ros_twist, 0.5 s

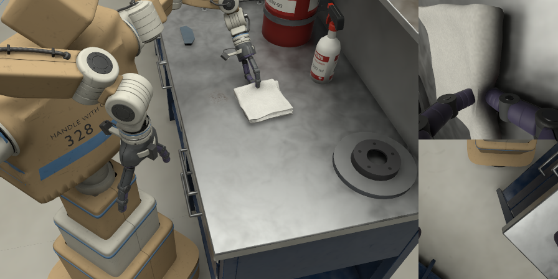R 316 -85 1158, 0 0 -100, 0 100 0, 126, tips 0 -74 146, 0 74 147. L 247 568 904, 62 -42 -66, -54 38 -75, 8, tips 0 5 144, 0 -19 146. Camera 707 -446 1883, -35 55 -76, 84 54 0

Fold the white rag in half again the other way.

right_twist: {linear: {x: 0.000, y: 0.000, z: 0.000}, angular: {x: 0.00, y: 0.00, z: 0.00}}
right_gripper: {position: 0.126}
right_thumb: {thumb_x: 0.000, thumb_y: 0.000, thumb_z: 0.000}
right_index: {index_x: 0.000, index_y: 0.000, index_z: 0.000}
left_twist: {linear: {x: -0.015, y: 0.011, z: 0.016}, angular: {x: 0.15, y: 0.21, z: 0.00}}
left_gripper: {position: 0.059}
left_thumb: {thumb_x: 0.000, thumb_y: 0.045, thumb_z: 0.001}
left_index: {index_x: 0.000, index_y: -0.026, index_z: 0.006}
